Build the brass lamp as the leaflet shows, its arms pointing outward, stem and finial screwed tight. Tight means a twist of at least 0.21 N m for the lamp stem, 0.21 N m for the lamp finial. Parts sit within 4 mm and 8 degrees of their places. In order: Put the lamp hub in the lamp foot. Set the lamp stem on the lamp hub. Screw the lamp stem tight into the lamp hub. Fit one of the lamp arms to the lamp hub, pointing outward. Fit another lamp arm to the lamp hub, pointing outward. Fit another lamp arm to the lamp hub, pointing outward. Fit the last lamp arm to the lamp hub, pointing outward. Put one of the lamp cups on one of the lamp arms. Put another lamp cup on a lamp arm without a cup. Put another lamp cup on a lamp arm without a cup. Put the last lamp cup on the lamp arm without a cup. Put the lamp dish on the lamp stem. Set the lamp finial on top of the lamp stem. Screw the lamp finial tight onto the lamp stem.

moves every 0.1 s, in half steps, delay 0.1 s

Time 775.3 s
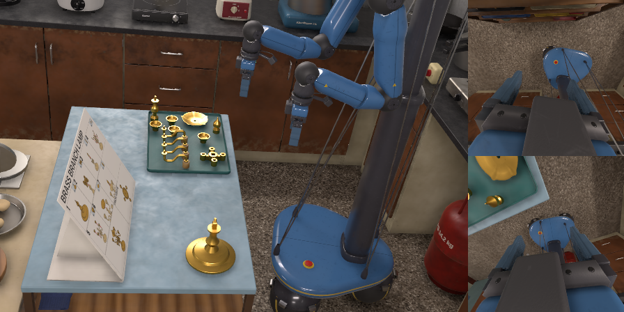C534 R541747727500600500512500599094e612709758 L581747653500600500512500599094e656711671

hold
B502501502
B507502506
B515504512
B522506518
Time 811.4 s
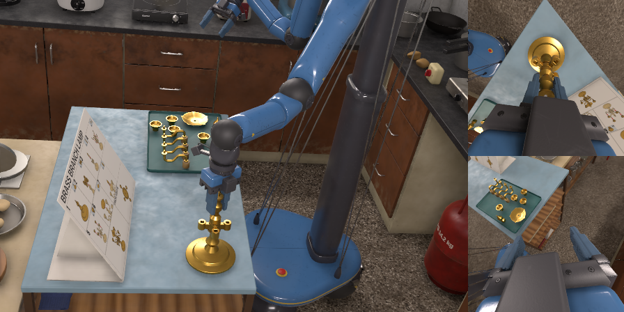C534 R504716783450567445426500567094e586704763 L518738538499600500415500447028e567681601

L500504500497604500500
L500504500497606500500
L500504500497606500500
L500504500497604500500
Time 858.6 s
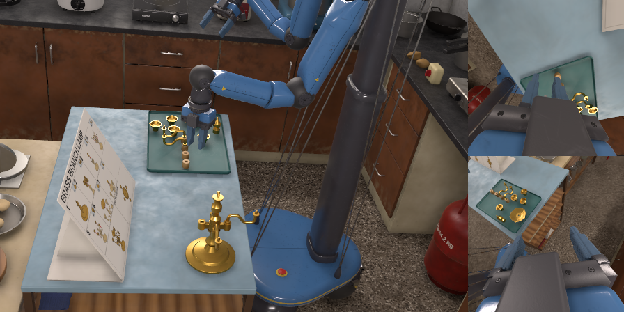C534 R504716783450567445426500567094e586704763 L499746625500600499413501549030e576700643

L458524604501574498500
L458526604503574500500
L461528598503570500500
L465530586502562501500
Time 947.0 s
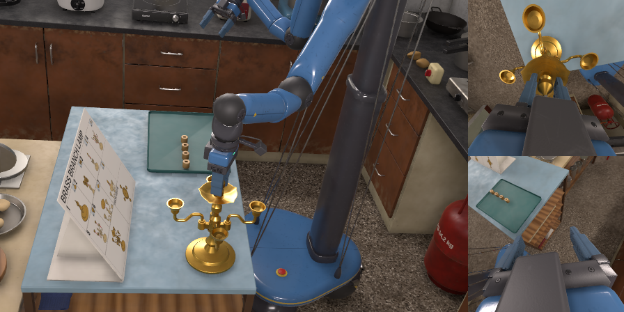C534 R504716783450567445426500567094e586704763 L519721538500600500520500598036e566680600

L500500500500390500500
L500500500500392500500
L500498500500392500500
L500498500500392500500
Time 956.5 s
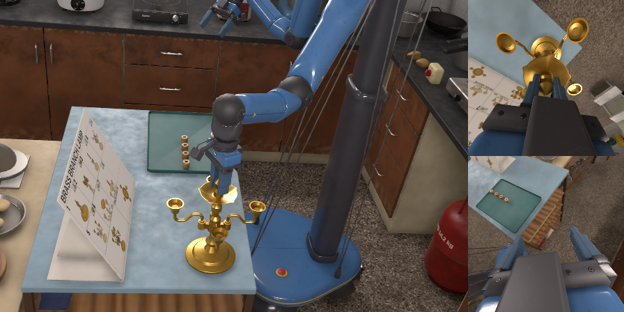C534 R504716783450567445426500567094e586704763 L518721538501600500551500414027e565679600

hold
hold
L502500501500528500500
L500500500500558500500
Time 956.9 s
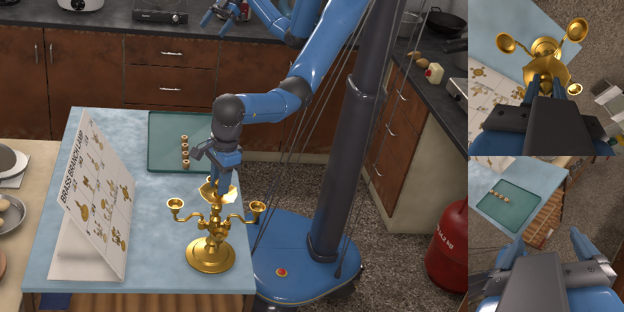C534 R504716783450567445426500567094e586704763 L518721538501600500548500412027e565679600

L500500500500582500500
L500500500500600500500
L502500501500608500500
L502500501500610500500
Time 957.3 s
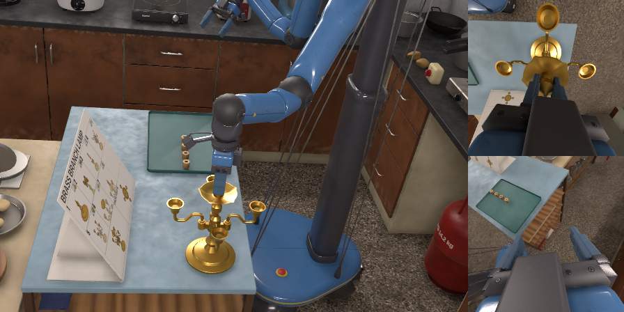C534 R504716783450567445426500567094e586704763 L518721538500600499484500401027e565679600

L502500501500610500500
L502498501501608498500
L502498501501608498500
L500498500501610498500
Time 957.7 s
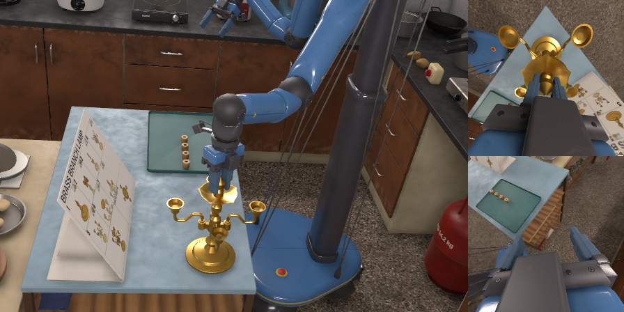C534 R504716783450567445426500567094e586704763 L518721538500600499416500446027e566680600

L502498501501610498500
L502498501501610498500
L502498501501608498500
L500498500500608497500
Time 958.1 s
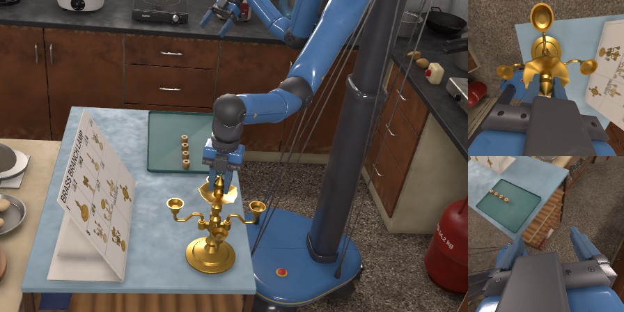C534 R504716783450567445426500567094e586704763 L518721538500600500404500527027e566680600

L500498500498610499500
L500498500498610499500
L500498500498608499500
L500498500498608499500
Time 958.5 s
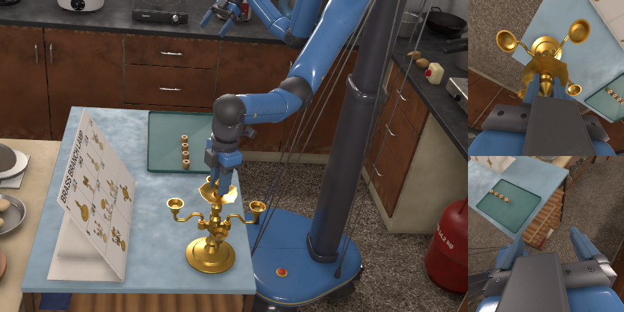C534 R504716783450567445426500567094e586704763 L518721538500600500455500589027e566679600

L500498500498610499500
L500498500498610499500
L500498500498610499500
L500498500500610500500
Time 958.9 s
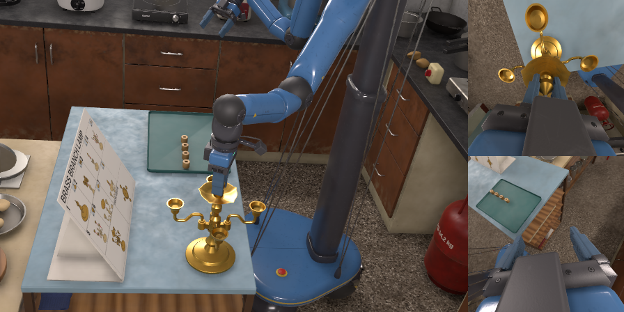C534 R504716783450567445426500567094e586704763 L518721538500600500536500593027e566679600

L500498500500608500500
L502498501500608500500
L502498501500608500500
L502498501500606500500
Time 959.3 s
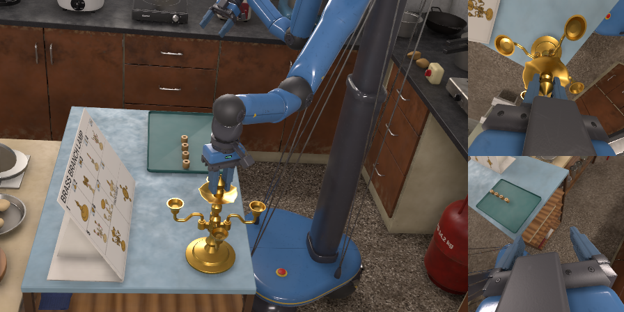C534 R504716783450567445426500567094e586704763 L518721538500600500593500536027e566679600

L500498500500592500500
L500498500500570500514
L500498500500538500509
L502498501500512500500
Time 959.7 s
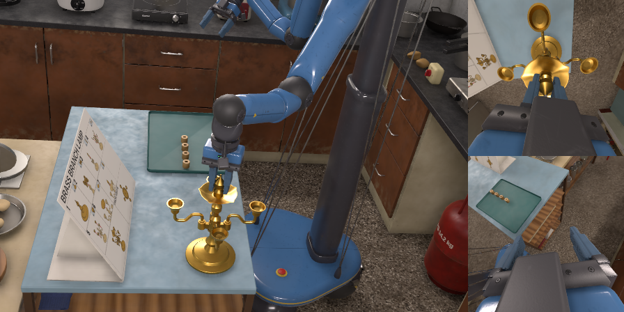C534 R504716783450567445426500567094e586704763 L518721538500600500597500476027e566679600

hold
hold
hold
L500498500
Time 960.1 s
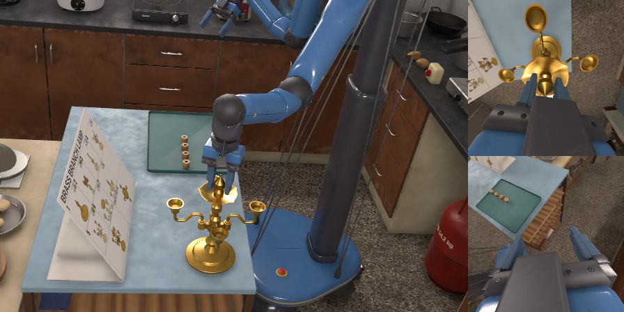C534 R504716783450567445426500567094e586704763 L519721538500600500597500474036e566680600

hold
L500500500500496500500
L500500500500476500500
L500500500500450500500
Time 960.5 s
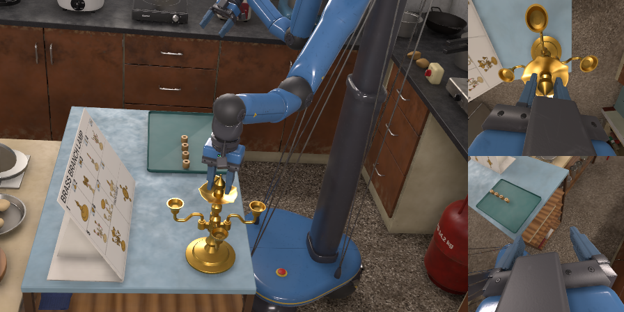C534 R504716783450567445426500567094e586704763 L519721538500600500597500478036e566679600

L500500500500424500500
L500500500500408500500
L500498500500402500500
L502498501500400500500
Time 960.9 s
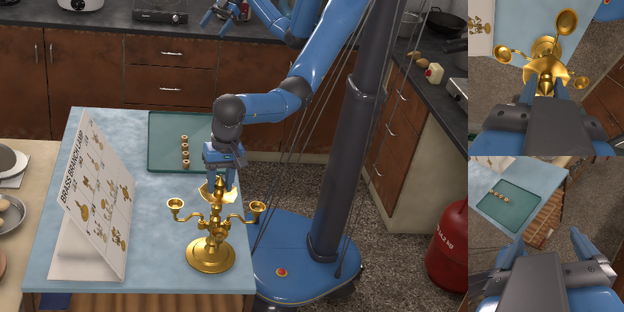C534 R504716783450567445426500567094e586704763 L518721538500600500593500537036e566679600

L502500501500400500500
L500500500500398500500
L500500500500400500500
L500498500500400500500
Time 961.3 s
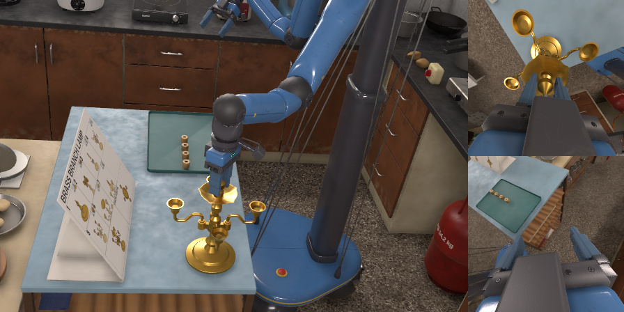C534 R504716783450567445426500567094e586704763 L518721538500600500541500591036e566679600

L500500500500400500500
L500500500500400500500
L500500500500400500500
L500498500500400500500
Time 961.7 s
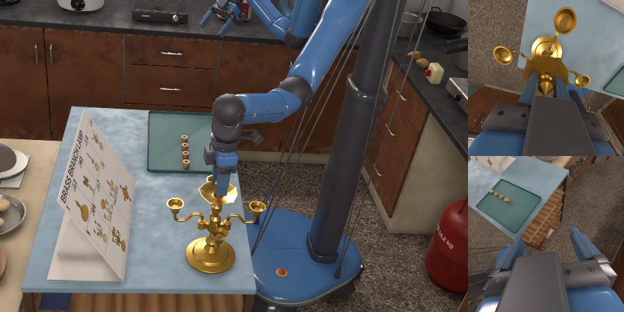C534 R504716783450567445426500567094e586704763 L518721538500600500466500594036e566679600

L500498500500400500500
L502500501500398500500
L502500501499400502500
L501500498499400502500
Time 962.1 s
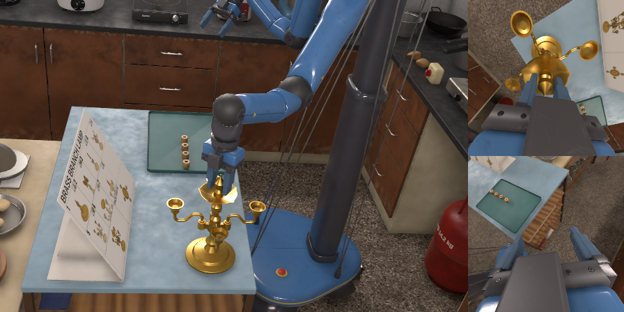C534 R504716783450567445426500567094e586704763 L518721538500600500410500544036e565679600

L501498498500400500500
L500498500500402500500
L500500500500416500500
L500500500500436500492
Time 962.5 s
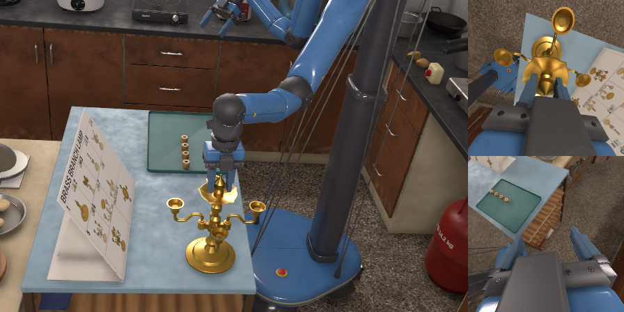C534 R504716783450567445426500567094e586704763 L519721538500600500404500472036e566679600

L500500500500466500500
L500500500500490500500
hold
L502498501500500500492
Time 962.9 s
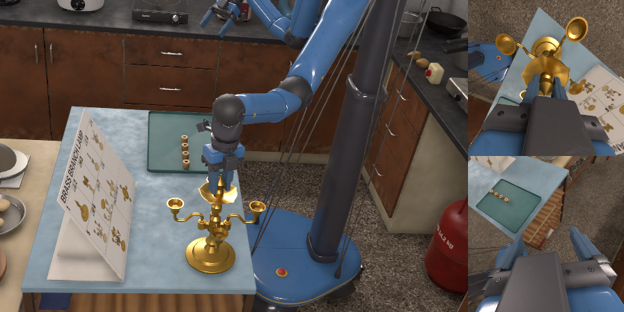C534 R504716783450567445426500567094e586704763 L519721538501600500413500451028e565679600

hold
L500498500500500500492
hold
hold
hold
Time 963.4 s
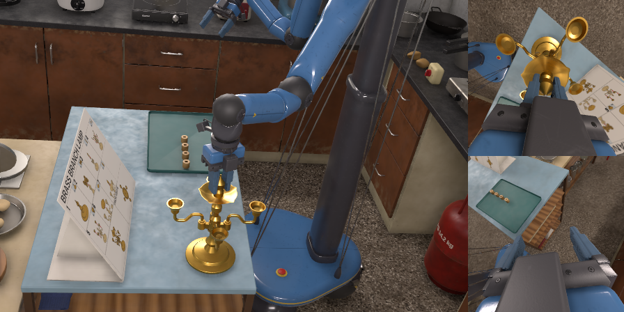C534 R504716783450567445426500567094e586704763 L519721538501600500413500451027e565679600

L502498501500504500500
L502498501500526500500
L502498501500554500500
L502498501500580500500
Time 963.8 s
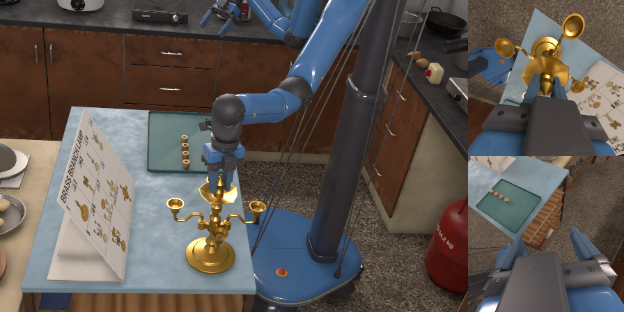C534 R504716783450567445426500567094e586704763 L518721538501600500407500464027e566679600

L502498501500596500500
L502498501500604500500
L502498501500604500500
L502498501500604500500
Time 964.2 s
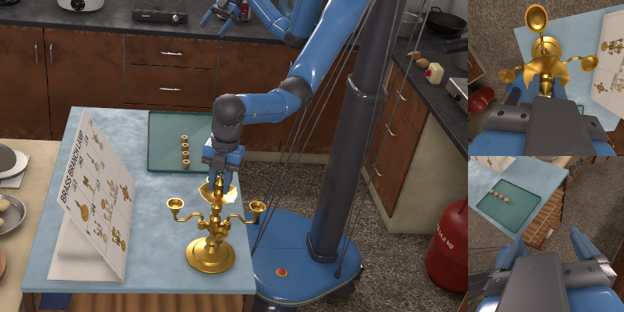C534 R504716783450567445426500567094e586704763 L518721538500600499407500536027e566680600

L502498501501606498500
L502498501501606498500
L502498501500602500500
L502498501500586500500
